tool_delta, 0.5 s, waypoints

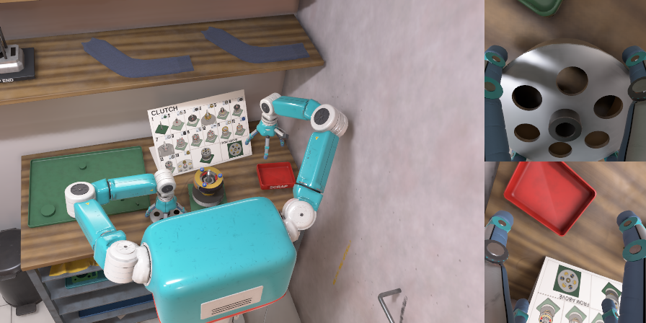R 208 1364 1284, -1 100 0, -100 -1 -2, 126, tips 0 -73 123, 72 0 123, 0 72 123, -72 0 123. L -164 1525 1020, 0 100 0, -5 0 100, 126, tips 0 77 121, 77 0 121, 0 -75 122, -75 0 122. Base. Camera 1555, 6 75 65, 100 -9 0

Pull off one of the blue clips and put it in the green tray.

R500500500i500500500r500500500 L500500459t500505497i505500497m500493495r493500495 B500500500
